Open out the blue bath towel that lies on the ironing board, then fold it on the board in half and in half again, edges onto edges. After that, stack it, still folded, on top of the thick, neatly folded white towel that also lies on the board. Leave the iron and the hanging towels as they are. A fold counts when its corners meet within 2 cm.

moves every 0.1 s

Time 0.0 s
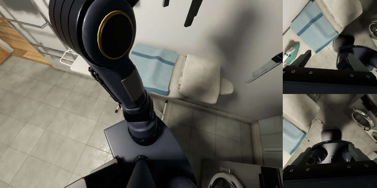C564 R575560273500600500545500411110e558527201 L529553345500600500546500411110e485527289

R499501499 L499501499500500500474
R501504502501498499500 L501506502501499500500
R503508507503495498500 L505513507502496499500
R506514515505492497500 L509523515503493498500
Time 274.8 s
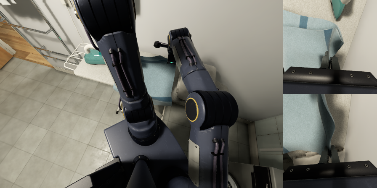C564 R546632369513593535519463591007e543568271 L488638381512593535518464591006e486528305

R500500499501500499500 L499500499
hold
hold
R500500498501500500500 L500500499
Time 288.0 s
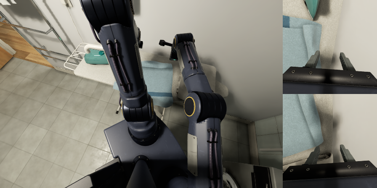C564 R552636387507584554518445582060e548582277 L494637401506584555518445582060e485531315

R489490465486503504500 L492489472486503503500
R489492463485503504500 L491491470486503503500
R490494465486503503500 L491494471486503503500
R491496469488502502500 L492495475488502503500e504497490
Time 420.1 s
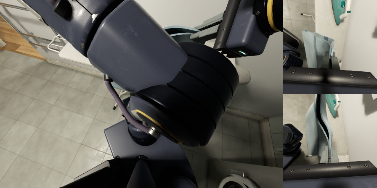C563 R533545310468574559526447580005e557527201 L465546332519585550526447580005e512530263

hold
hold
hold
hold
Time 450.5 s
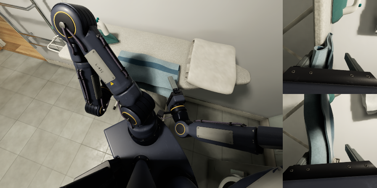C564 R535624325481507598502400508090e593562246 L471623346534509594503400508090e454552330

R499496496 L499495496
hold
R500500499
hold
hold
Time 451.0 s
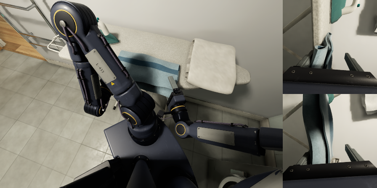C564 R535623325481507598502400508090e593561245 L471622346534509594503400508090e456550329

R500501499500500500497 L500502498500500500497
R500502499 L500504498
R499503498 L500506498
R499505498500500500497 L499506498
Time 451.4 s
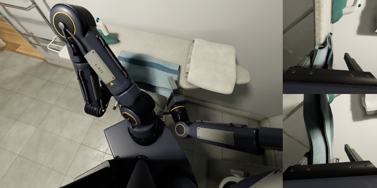C564 R534624324481508598502400508084e593561246 L471624345534509594503400508087e454552330

R499506497 L499506497500500500497
R500507497500500500497 L499506497
R500507497 L500507497501500500497
R500508497500500500497 L500508497
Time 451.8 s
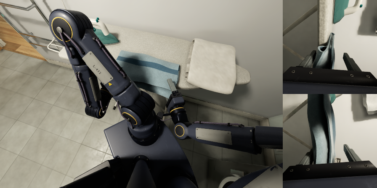C564 R534626324481508598502400508078e593563247 L471626344534508594503400507081e450555331

R499506498 L500506498500500500497
R500503499501500500497 L500503499
L500502499500500500497
R500501499500500500497
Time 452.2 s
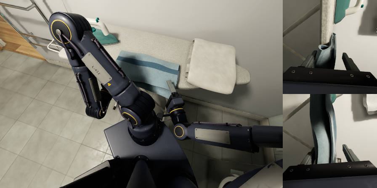C564 R534627323481507598502400508072e593565249 L471627344534508594503400508075e448558331

L500500499500500500497
R500501498500500500497
L500501499500500500497
R500501499500500500497
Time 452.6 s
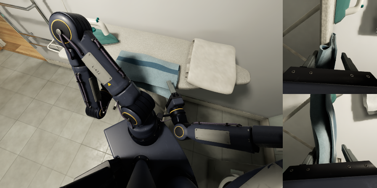C564 R534627323481507598502400508066e593564248 L471627344534508594503400508069e448557331

L500501499500500500497
R500500499500500500497
L500500498500500500497
R500501499500500500497
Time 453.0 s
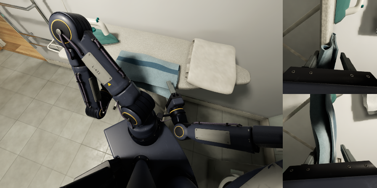C564 R534627323481508598502400508060e593564248 L471627344534509594503400508063e448557331

L500501499500500500497
R500501499500500500497
L500501499500500500497
R500500499500500500497 L500500499
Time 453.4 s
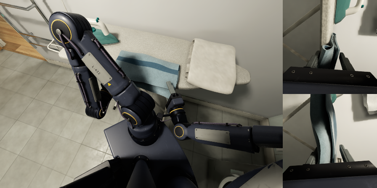C564 R534627323481508598502400508057e593564248 L471627344534509594503400508057e449557331

L500500499500500500497
R500501499501500500497
L500501499501500500497
R500501499500500500497
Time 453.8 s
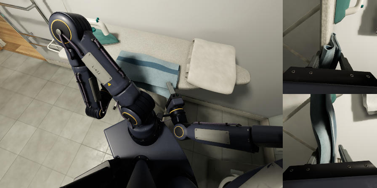C564 R534627323481507598502400508051e593565249 L470627344534508594503400508051e448557331

L500501499500500500497
R500500499500500500497
L501500499500500500497
R500501499500500500497
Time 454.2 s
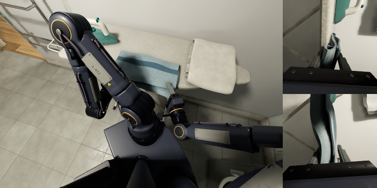C564 R534627323481507598502400508045e593564248 L471627344534508594503400508045e449557331

L500501499500500500497
R500501499500500500497
L500501499500500500497
R500501499500500500497
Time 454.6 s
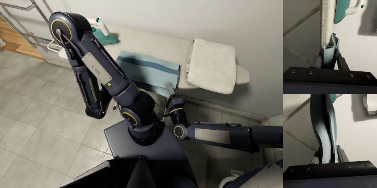C564 R534627323481508598502400508036e593564248 L471627344534509594503400508039e448557331

L500500499500500500497
R500501499500500500497
L500501499500500500497
R500500499500500500497
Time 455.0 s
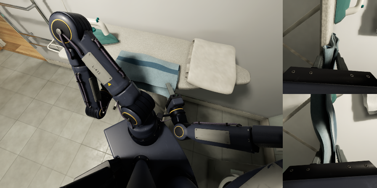C564 R534627323481508598502400508030e593564248 L471627344534509594503400508033e449557331

L500501499501500500497
R500501499501500500497
L500500499500500500497
R500501499500500500497
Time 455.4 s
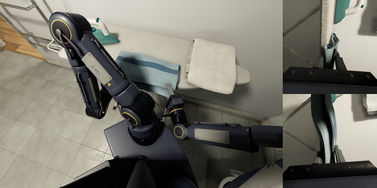C564 R534627323481507598502400508024e593565249 L471627344534508594503400508029e448557331

R500500499 L500501499500500500497
R500500499500500500497 L500501499
L500501499500500500497
R500501499500500500497
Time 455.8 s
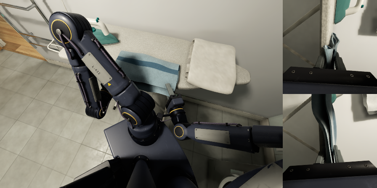C564 R534627323481507598502400508019e593564248 L471627344534509594503400508026e449557331

L500500499500500500497
R500501499500500500497
L500501499500500500497
R500501499500500500497
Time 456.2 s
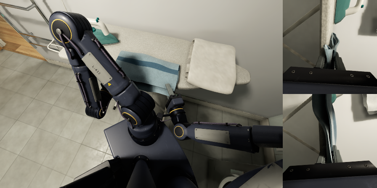C564 R534627323481507598502400508016e593564249 L470627344534509594503400508023e449557331

L500501499500500499497
R500501499500500500497 L500500498500500499497
hold
R500501499500500500497 L501501499501500500497
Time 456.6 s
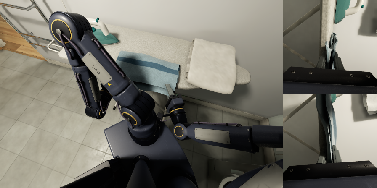C564 R534627323481507598502400508014e593564249 L470627344534508594502400508018e449557331

hold
R500501499500500500497 L500501499500500500497
hold
L500501499500500501497
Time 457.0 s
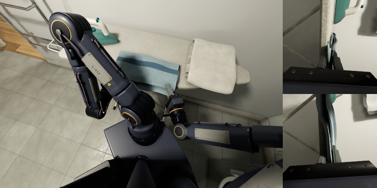C564 R534627323481507598502400508014e593564249 L471627344534508594502400508015e448558331

R500502499500500500497
L500501499500500500497
R500501499
L500501499500500500497
hold
L500501499500500500497
L500501499500500500540
L500501499500500500540
L500501499500500500540
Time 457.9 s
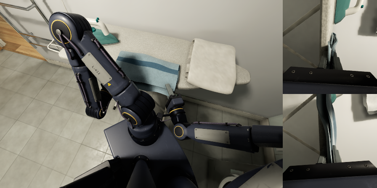C564 R534627324481507598502400508014e593564249 L471627344534508594502400508014e448558331

L500501499500500500540
L500501499500500500540
L500501499500500500540
L500500499500500500539
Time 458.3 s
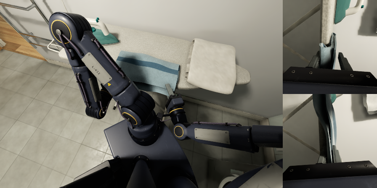C564 R534627324481507598502400508014e593564249 L470627344534508594502400508057e448558331

hold
hold
hold
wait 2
L501500499
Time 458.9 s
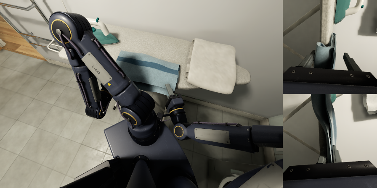C564 R534627324481507598502400508014e593564249 L470627344534508594502400508082e449557331

L501497499500500501500
L500494499499500501500
L500490499498500501500
L500493498496500501500
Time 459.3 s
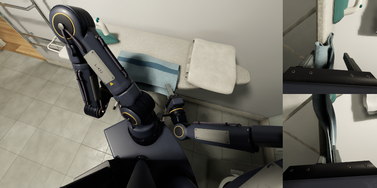C564 R534627323481507598502400508014e593564249 L471624344533511594504401510082e453553330

L500503497493500502500
L499512497492500502500
L499515498494500502500
L500515499495500502500
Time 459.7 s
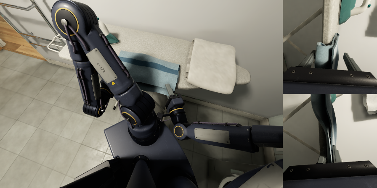C564 R534627324481507598502400508014e593564249 L470628344533521592507402520082e457550329

L501514500
L501511500498500501500
L500509500498500501500
L500506499
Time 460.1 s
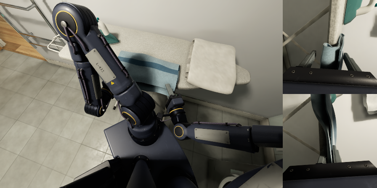C564 R534627323481507598502400508014e593564249 L471633344533525591508403524082e455552331

L500504499499500500500
hold
L500500499
hold
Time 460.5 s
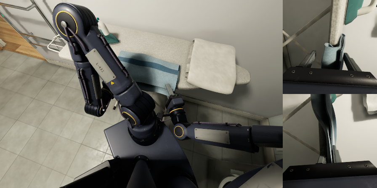C564 R534627324481507598502400508014e593564249 L470633344533526591508403524082e455552331

hold
L500501499500500500514
hold
hold
hold
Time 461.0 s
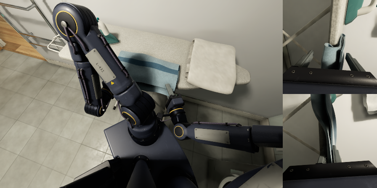C564 R534627324481507598502400508014e593564249 L470633344533526591508403524095e455552331

L500500500
L501500502
L502499505499500500500
L504498508498500501500
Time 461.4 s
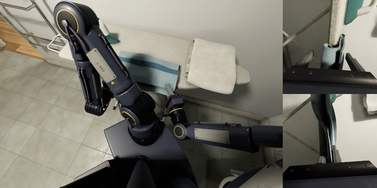C564 R534627323481507598502400508014e593564249 L471633345533526591508404525096e457551331

L504498510497500501500
L504498510497500501500
L503498511
L504499511
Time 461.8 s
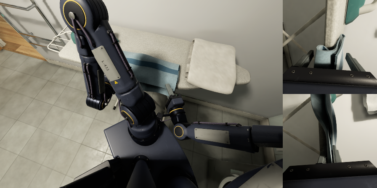C564 R534627323481507598502400508014e593564249 L472632350532530590510405528096e466544329

L504499510
L503498509
L502495507
L501492502
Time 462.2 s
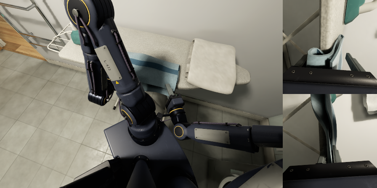C564 R534627323481507598502400508014e593564249 L474630355532530590509405529096e470541327

L499491496
L497493491
L497494489
L497495490502500499500
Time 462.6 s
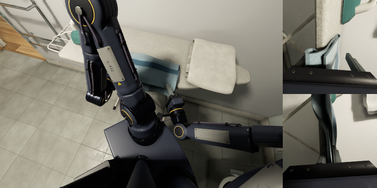C564 R534627324481507598502400508014e593564249 L473627352532530590510405529096e473538324

L497496491
L497498493502500500500
L499498495502500500500
hold
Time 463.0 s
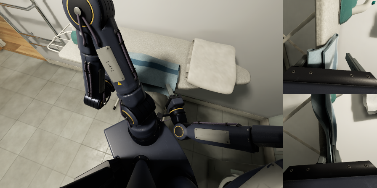C564 R534627324481507598502400508014e593564249 L472625349532527591509404526096e471539325

hold
L499499497502500499460
L499497495504500499460
L498497494505500498460
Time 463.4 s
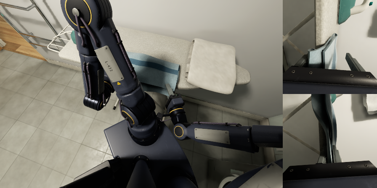C564 R534627324481507598502400508014e593564249 L472624349532524591508403523096e469541326

L498499493506500498500
L498500493507500498460
L498501493507500498460
L498502493507501498500e475518503
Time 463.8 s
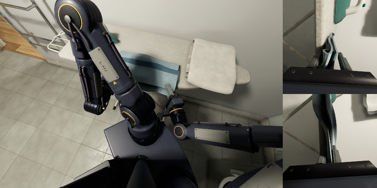C564 R534627324481507598502400508014e593564249 L471624346533515593505401514041e459548330

L499503494507500498500e476516501
L499502496
hold
hold
